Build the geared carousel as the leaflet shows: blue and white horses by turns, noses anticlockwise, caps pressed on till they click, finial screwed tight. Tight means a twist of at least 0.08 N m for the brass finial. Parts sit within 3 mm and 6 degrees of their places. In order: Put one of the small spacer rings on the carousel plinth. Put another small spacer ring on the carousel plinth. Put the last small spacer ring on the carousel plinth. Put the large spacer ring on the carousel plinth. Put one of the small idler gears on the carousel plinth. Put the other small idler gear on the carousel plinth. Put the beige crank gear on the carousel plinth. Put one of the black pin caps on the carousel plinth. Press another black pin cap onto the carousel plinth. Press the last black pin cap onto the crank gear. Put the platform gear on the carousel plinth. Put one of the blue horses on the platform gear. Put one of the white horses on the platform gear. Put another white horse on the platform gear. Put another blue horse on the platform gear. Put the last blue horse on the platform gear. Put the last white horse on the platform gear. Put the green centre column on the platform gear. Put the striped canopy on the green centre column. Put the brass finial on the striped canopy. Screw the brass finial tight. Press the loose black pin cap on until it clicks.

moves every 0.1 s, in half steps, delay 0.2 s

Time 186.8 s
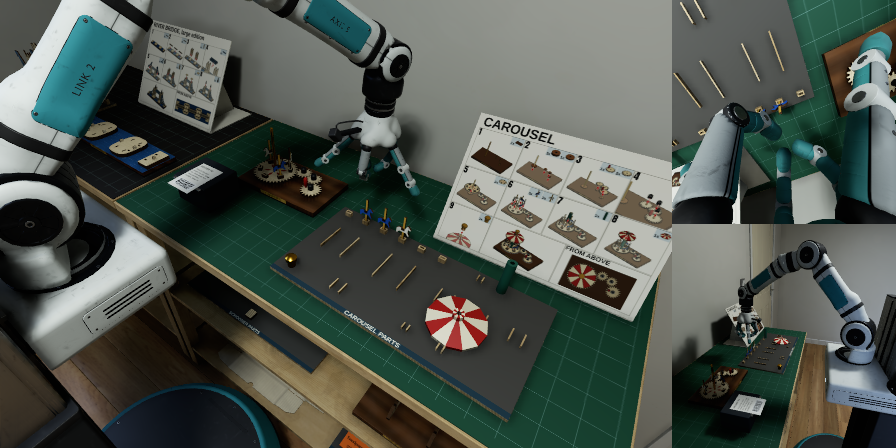C539 R520621439494600504545499589019t500482632i609465633m510514633r489514633l387463629e447507388

R498546500500518500500
R498520498
hold
R498498500
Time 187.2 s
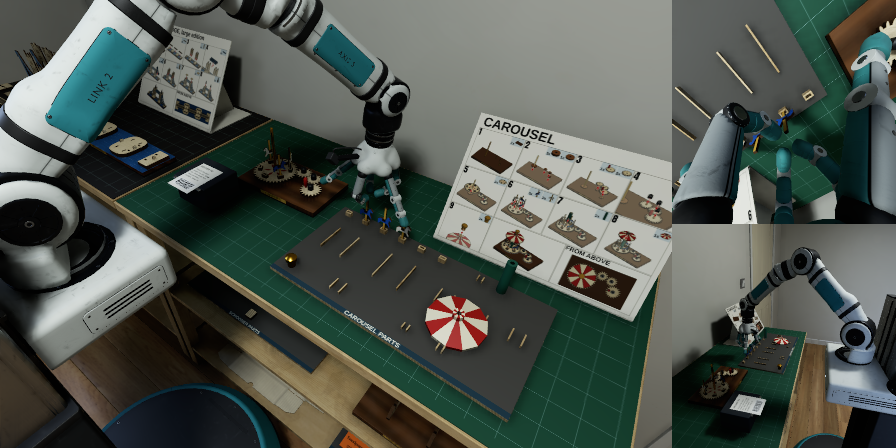C539 R520634438494600504562500578019t500482632i609465633m510514633r489514633l387463629e453513391

hold
hold
R498498498
R498506498
R500520498
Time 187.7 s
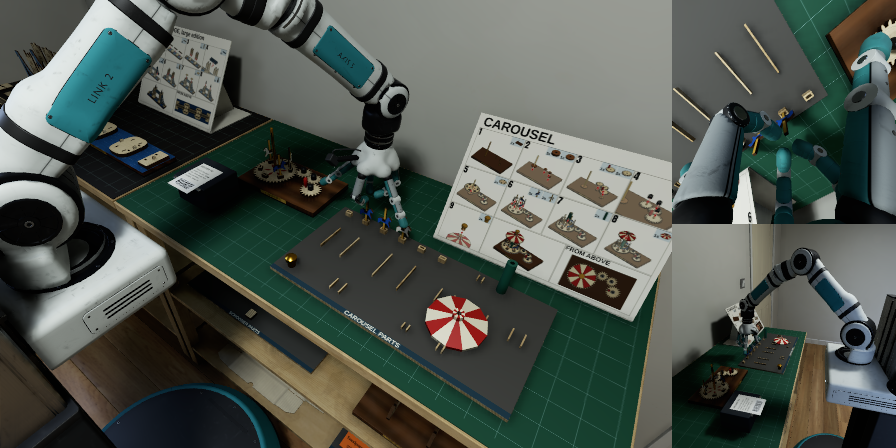C539 R520635439494600504562500578019t500482632i609465633m510514633r489514633l387463629e453513391

R502530500
R500534500
R498528500
R498520498
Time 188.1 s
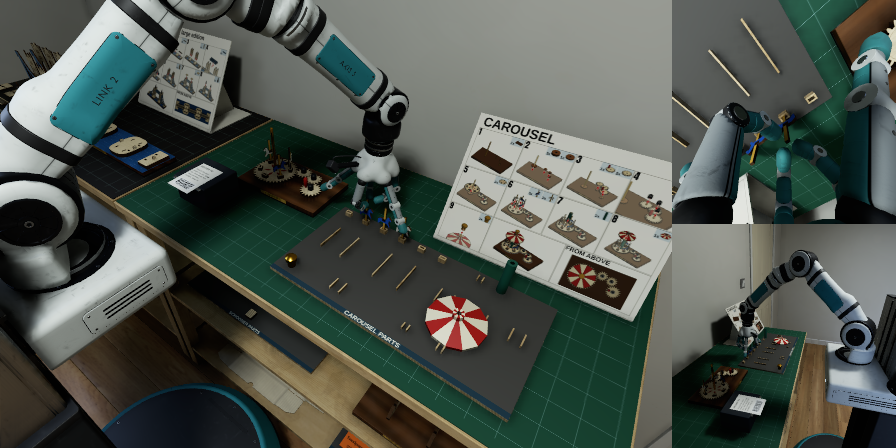C539 R520640439494600504562500578019t500482632i609465633m510514633r489514633l387463629e455515392

R498512498
hold
hold
Rt500502500m499498500r501499500
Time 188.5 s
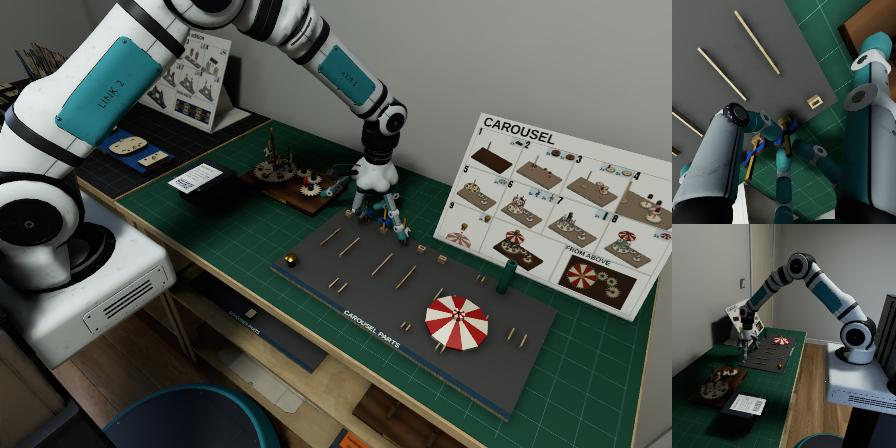C539 R520644439494600504562500578019t500482632i609465633m510514633r489514633l387463629e456518393

Rt500505500m497495500r503496500
hold
Rt500505500m497495499r503496500
Rt500505500m496495499r503496499
Rt500505500r503496499
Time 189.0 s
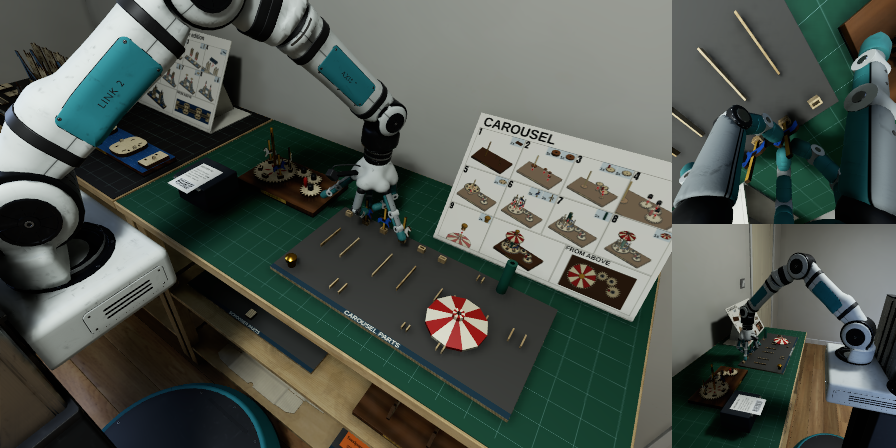C539 R520644439494600504562500578012t500486632i609465633m508511633r491512633l387463629e456518393

Rt500505500m496496500r503496500
Rt500500499m499500500r504496500
Rt500501498m498498498r502499498
Rt500505496i502499498m496496496r503497496l502501502
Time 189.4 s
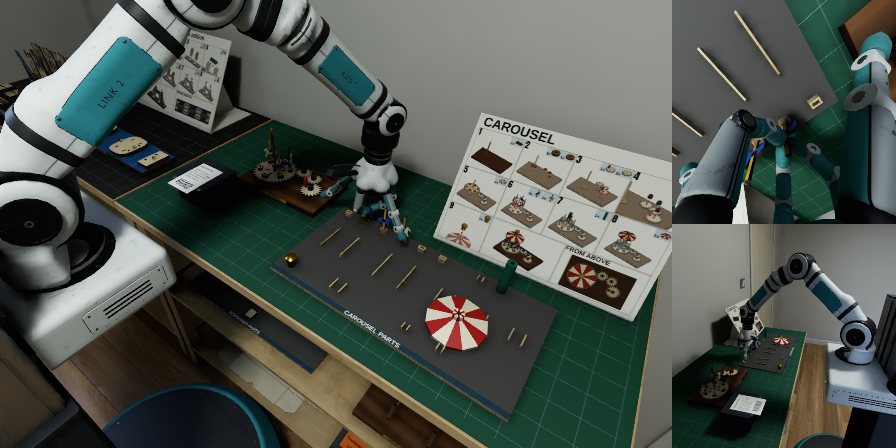C539 R520644439494600504562500578004t500491633i609465633m506508634r493508633l387463629e456518393

R500498500t500508494i499500501m494494493r505495493l505502505
R500492500t500509494i495501504m494493493l507502506
R498484498i494502505r506494494l507502506
R498478498i494502505l506502505
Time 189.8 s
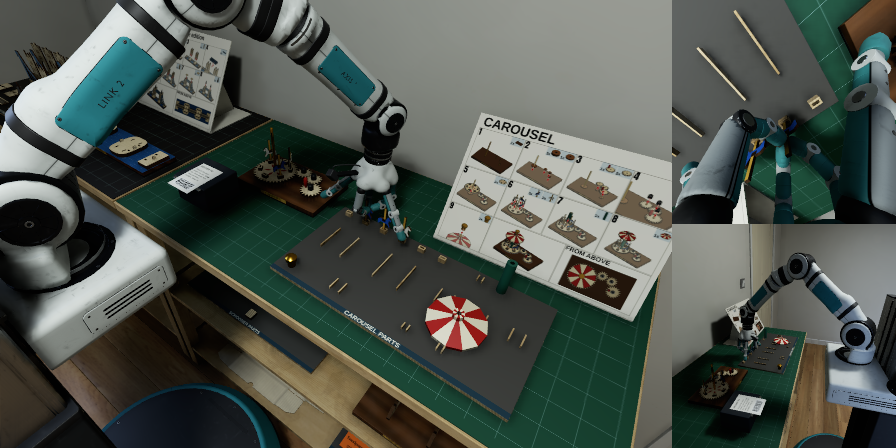C539 R520644439494600504562500578003t500491632i609465633m506507634r493508633l388464630e456518393

R498474498i495502504l506502505
R498472498r506494493l506502505
R498472498
R500482498
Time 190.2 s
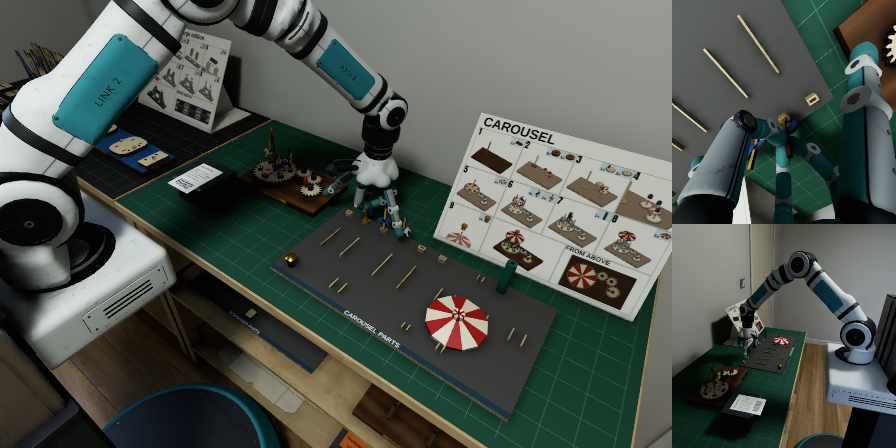C539 R520640439494600504562500578003t500492632i602467638m506507634r493508633l396466637e455516392

R500492500
hold
hold
R498474500500488500500
